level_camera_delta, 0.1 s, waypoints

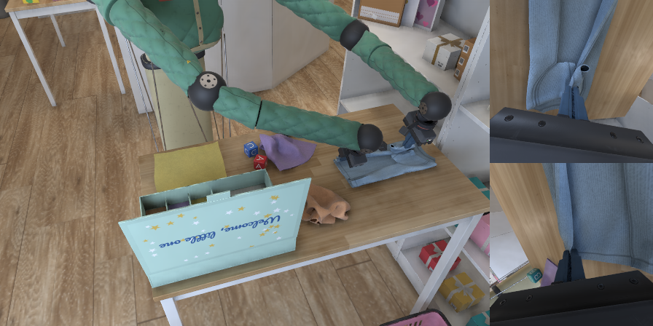R 307 928 1003, -15 83 53, 23 55 -80, 3. L 529 893 1022, -8 96 28, -26 -29 92, 2. Base. Camera 962, -3 68 73, 100 4 0

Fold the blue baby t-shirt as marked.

R500507495508500503497 L505527482505500501498 B500500500
